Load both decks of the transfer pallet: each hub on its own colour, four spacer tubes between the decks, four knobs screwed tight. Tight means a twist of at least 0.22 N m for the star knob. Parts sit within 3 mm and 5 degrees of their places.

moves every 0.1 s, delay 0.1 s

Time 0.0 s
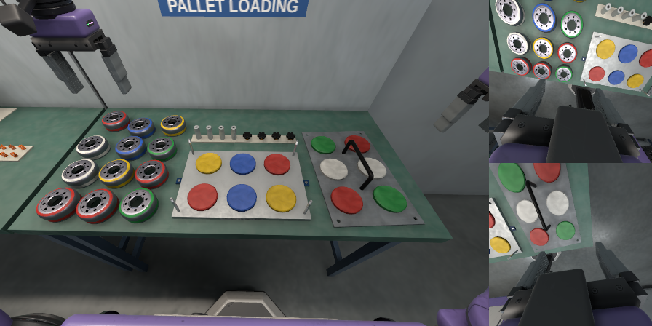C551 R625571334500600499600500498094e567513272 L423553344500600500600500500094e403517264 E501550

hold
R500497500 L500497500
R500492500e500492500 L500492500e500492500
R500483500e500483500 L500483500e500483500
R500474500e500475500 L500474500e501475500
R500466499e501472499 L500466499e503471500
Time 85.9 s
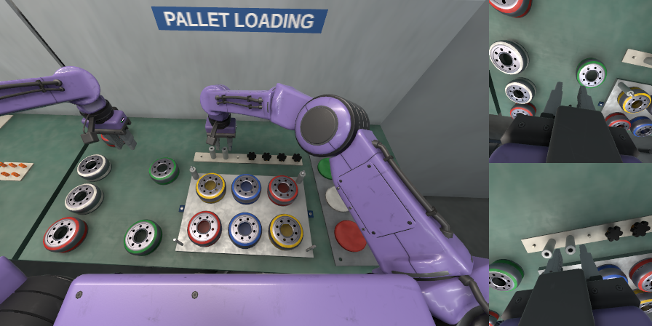C558 R481644359501600499600499495035e534557302 L404622344500600500600500498032e383536268 E500557

R499517500e501516504
R500514501
R500511500
R500507500
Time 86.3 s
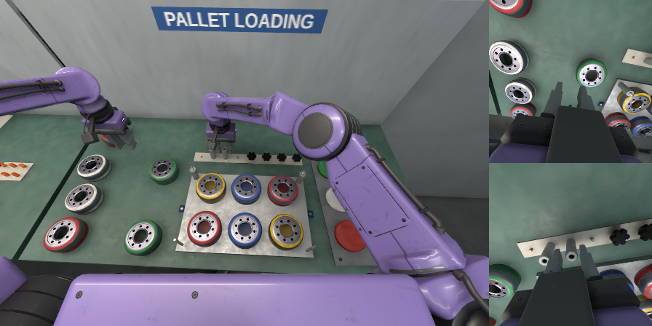C558 R481649359501600499600499495035e535562303 L404623344500600500600500498032e383536268 E500557

hold
hold
R500500500500500500473
hold
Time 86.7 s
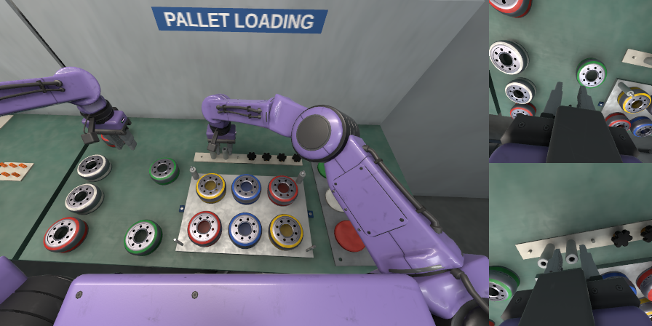C558 R481651359501600499600499495034e534563304 L404623344500600500600500498032e383536269 E500557

hold
hold
R500498500
R500493500
R500485500
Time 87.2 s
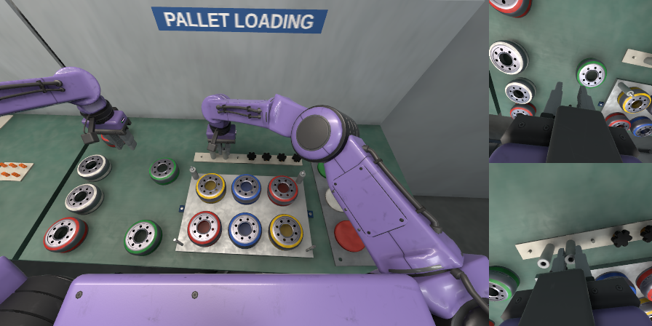C558 R481651359501600499600499495019e534563303 L404623344500600500600500498032e383536268 E500557

R500476500
R500470499
R500469499
R500473499
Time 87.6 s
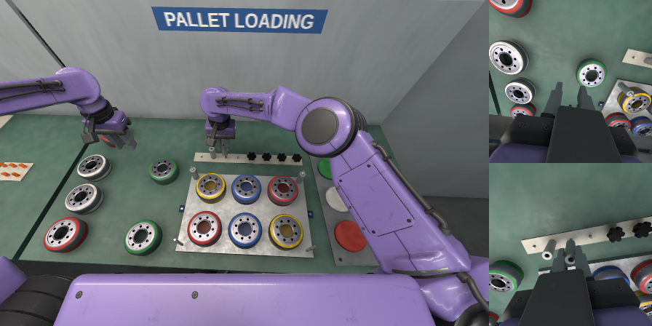C558 R480643359501600500600499495019e535559303 L404623344500600500600500498032e383536268 E500557

R500482500
hold
hold
hold
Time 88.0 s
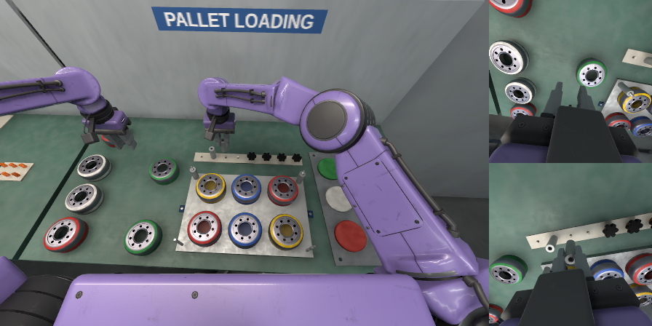C558 R480638359501600499600499495019e536555303 L404623344500600500600500498032e383536269 E500557

hold
R506498494500499500500 L510501502
R514495487500498500500 L521503505
R528489477500496500500e534464498 L537505509
R541485469500494500500 L550507513500501500504
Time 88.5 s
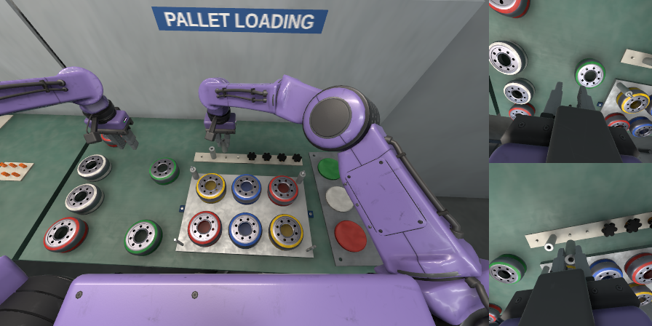C558 R482637358501600500600499496019e538552302 L406623345500600500600500498032e385535270 E500557

R549482462499493500500 L560508515
R552481459499492500500 L566510515e535497534
R551481457499492500500 L568511515e538499535
R551481457499492500500 L568512516e540503535
